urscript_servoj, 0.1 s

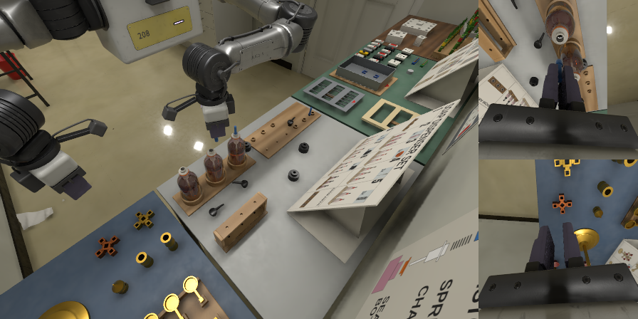R joints 85 84 -90 124 87 -86 -65, 378 -420 235, 0 0 -100, 97 26 0, 16. L joints 78 4 -84 94 78 -96 150, 442 -97 216, 0 0 -100, -87 49 0, 6. Torso joints 379. Base. Camera 789 -329 608, -47 41 -78, 69 73 -3
servoj([1.4788, 1.4675, -1.5640, 2.1641, 1.5152, -1.5082, -1.1349]) # right
rq_move(211) # right
servoj([1.3625, 0.0633, -1.4684, 1.6456, 1.3684, -1.6777, 2.6186]) # left
rq_move(238) # left
set_torso([0.379])
set_base([0.000, 0.000, 0.0000])

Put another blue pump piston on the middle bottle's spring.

servoj([1.3519, 0.0154, -1.4792, 1.6137, 1.3542, -1.6713, 2.6231]) # left
rq_move(244) # left
